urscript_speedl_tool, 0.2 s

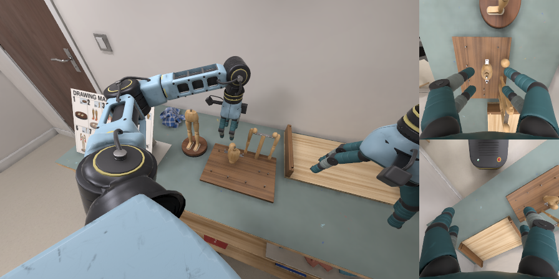R 277 275 145, 0 100 0, -62 0 78, 112, tips 19 -66 131, 19 66 131, -19 66 131, -19 -66 131. L 74 404 442, 0 100 0, 32 0 95, 48, tips 19 32 131, 19 -32 131, -19 -32 131, -19 32 131. Base. Head 52 46. Camera 600, 0 72 70, 100 0 0

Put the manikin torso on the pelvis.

speedl(in_tool([0.000, 0.000, 0.000, 0.00, 0.00, 0.00]), a=5) # right
rq_move(0) # right
set_thumb([0.000, 0.000, 0.000]) # right
set_index([0.000, 0.000, 0.000]) # right
set_middle([0.000, 0.000, 0.000]) # right
set_ring([0.000, 0.000, 0.000]) # right
speedl(in_tool([-0.080, -0.013, 0.152, 0.00, 0.00, 0.00]), a=5) # left
rq_move(145) # left
set_thumb([0.000, 0.000, 0.000]) # left
set_index([0.000, 0.000, 0.000]) # left
set_middle([0.000, 0.000, 0.000]) # left
set_ring([0.000, 0.000, 0.000]) # left
set_base([0.000, 0.000, 0.00])
set_head([0.00, 0.00])
